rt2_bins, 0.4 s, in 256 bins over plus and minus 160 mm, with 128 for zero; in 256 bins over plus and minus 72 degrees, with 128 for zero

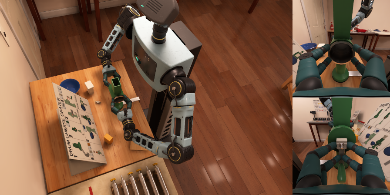R 226 -123 121, 19 97 -12, 98 -19 2, 21, tips 19 -17 129, 19 20 130, -19 9 128, -19 -8 128. L 247 -10 140, -17 -99 0, -99 17 2, 50, tips 19 33 130, 19 -33 131, -19 -33 131, -19 33 131. Base. Camera 548 602 1301, -33 -41 -85, -86 51 8

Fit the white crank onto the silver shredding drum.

0 125 113 130 128 128 128 139 128 117 129 128 140 129 128 143 130 128 113 129 128 128 128 128 128 128 175 128 128 128 128 127 128 128 128 128 128 128 128 128 128 128
